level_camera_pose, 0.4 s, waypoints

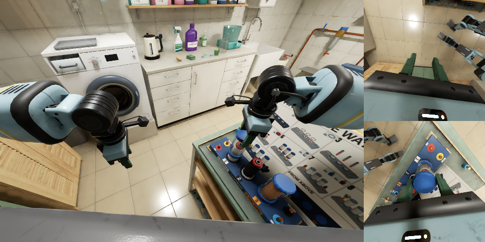R 224 351 269, 0 100 0, 20 0 98, 55. L -183 380 202, 0 100 0, 32 0 -95, 42. Base. Head 3 45. Camera 1394, 0 71 71, 100 0 0
R556588317500600500520500598055 L454595301500600500532500405042 B500500500 E500500

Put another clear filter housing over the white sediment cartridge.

R556594317500600500520500598046
